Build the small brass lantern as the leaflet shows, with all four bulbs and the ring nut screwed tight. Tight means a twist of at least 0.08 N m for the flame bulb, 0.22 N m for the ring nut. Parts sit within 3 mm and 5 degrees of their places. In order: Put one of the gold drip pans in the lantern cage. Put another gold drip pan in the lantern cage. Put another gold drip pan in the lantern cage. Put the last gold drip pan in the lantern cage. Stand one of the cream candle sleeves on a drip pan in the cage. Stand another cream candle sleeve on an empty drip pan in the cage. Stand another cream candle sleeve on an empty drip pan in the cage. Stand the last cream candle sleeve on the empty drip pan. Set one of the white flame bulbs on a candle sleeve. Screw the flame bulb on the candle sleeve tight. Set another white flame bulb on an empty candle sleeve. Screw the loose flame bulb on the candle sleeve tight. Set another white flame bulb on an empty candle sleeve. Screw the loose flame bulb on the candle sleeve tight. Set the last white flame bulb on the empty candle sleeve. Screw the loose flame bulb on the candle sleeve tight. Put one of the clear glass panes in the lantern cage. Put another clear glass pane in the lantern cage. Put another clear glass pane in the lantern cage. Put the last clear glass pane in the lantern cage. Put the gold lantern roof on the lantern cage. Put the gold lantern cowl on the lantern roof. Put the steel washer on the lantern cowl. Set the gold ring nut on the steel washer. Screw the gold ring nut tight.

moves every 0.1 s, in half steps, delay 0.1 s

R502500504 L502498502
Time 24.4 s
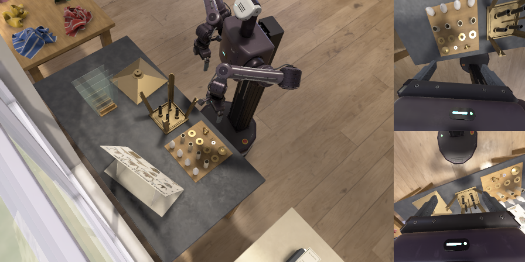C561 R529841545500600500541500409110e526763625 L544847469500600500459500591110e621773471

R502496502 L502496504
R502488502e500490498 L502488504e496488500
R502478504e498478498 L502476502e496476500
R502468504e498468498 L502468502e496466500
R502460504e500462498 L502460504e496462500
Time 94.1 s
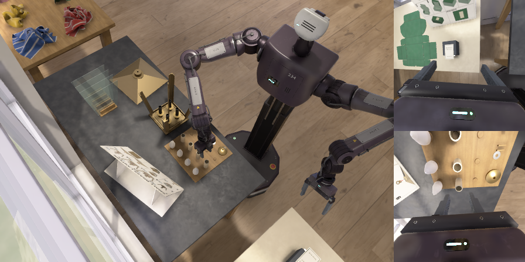C561 R541899430515597482575500566046e515799508 L647833348490588454448535578110e716740408

R509550489494504495500
R500536500
R498522504
R500510504
hold
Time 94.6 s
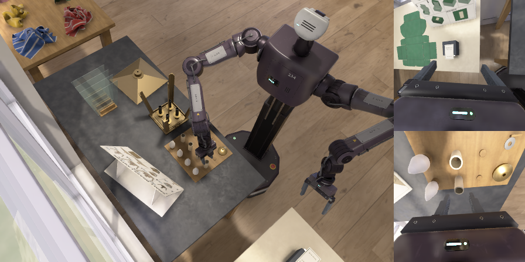C561 R542909429517597480577500564046e517804506 L647833349490588454448535578110e716740408

hold
hold
R500514502
R500532502
R500540504
R498540504
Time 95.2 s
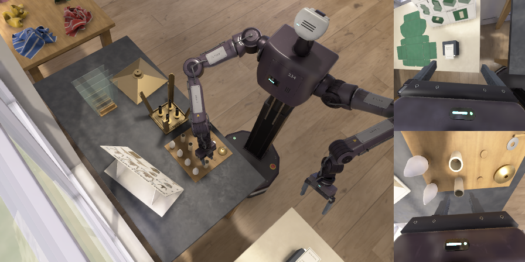C561 R542913429517597480577500564046e519807505 L647833349490588454448535578110e716740408

R500530502
R500518504500502500460
R500508502500502500460
R502502502500500500460
R500500504
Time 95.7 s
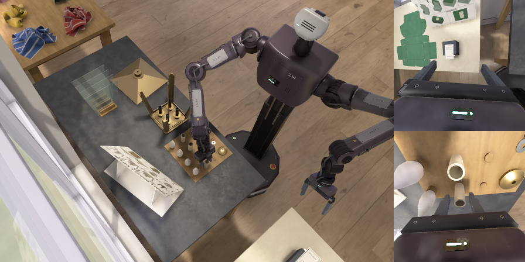C561 R542920428517597480577500564043e521809504 L647833349490588454448535578110e716740408

R500500504500500500464
Re501494492
hold
hold
hold
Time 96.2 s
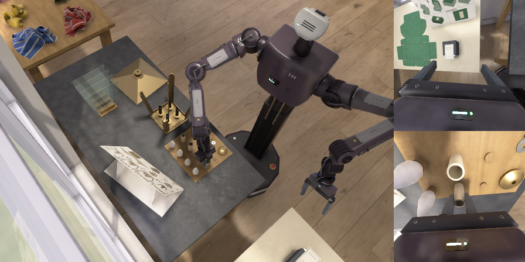C561 R542920429517597480577500564024e521809503 L647833348490588454448535578110e716740408

hold
R500480504
R500458504
R495442508
R490434517
R479422532500502500500
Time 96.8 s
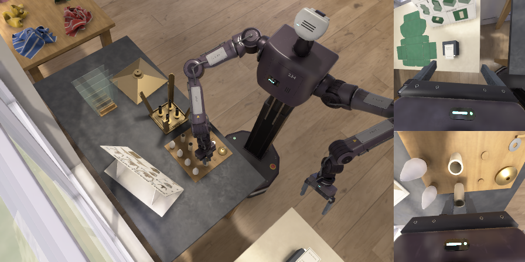C561 R541910430517597480577500564024e516803508 L647833348490588454448535578110e716740408

R467414547
R458414556500502500500
R452416561e479446568
R447420563500502500500
R443424563500504500500
